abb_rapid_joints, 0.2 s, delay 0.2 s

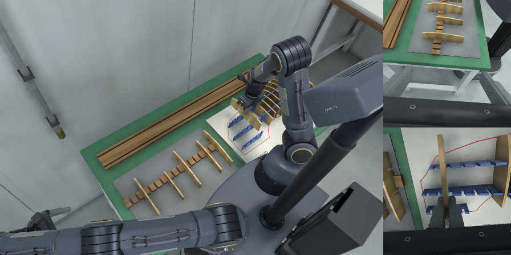R joints -35 34 -65 124 23 34 -36, 344 -307 147, -1 1 -100, -11 -99 -1, 5. L joints 55 49 8 48 10 109 -142, 395 510 211, -9 -76 -64, -99 11 0, 110. Torso joints 507. Base. Camera -22 465 1191, 37 -42 -83, -69 -72 5
T_ROB_R: MoveAbsJ [-34.8,34.1,-65.1,124.1,23.3,33.9,-36.2], vmax, fine, tool0;
T_ROB_R: g_MoveTo 5.2;
T_ROB_L: MoveAbsJ [54.5,48.9,7.9,47.9,10.1,109.1,-142.1], vmax, fine, tool0;
T_ROB_L: g_MoveTo 110.0;
Set_torso [507.0];
Set_base [0.0,0.0,0.0];

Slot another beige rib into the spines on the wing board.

T_ROB_R: MoveAbsJ [-19.8,32.2,-63.8,117.9,22.1,36.0,-47.3], vmax, fine, tool0;
T_ROB_R: g_MoveTo 0.2;
Set_base [-0.1,0.0,0.0];
